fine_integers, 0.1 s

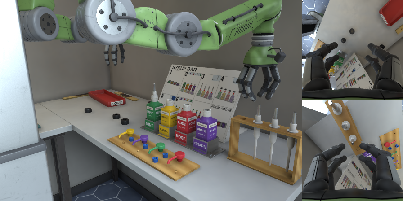R 524 -300 1030, 0 0 -100, -90 44 1, 34, tips 19 -25 146, 18 25 146, -18 25 147, -18 -24 146. L 449 389 1097, 0 0 -100, 82 58 0, 74, tips 18 45 146, 18 -45 146, -18 -45 146, -18 44 147. Base. Camera -190 -641 1220, 62 74 -27, 76 -65 -3
52441,-29973,103033,16612,-26631,-67,3416,1854,-2512,14621,1842,2504,14649,-1842,2469,14664,-1842,-2449,14631,44889,38894,109659,-14436,-27885,-6,7364,1839,4487,14642,1842,-4477,14637,-1842,-4478,14642,-1842,4446,14662,0,0,0

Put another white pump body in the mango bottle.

52415,-29774,102673,16634,-26665,-28,3404,1854,-2517,14594,1842,2453,14632,-1842,2462,14614,-1842,-2464,14630,44881,38926,109646,-14437,-27885,4,7401,1839,4503,14642,1842,-4507,14638,-1842,-4509,14643,-1842,4476,14663,-6,19,1
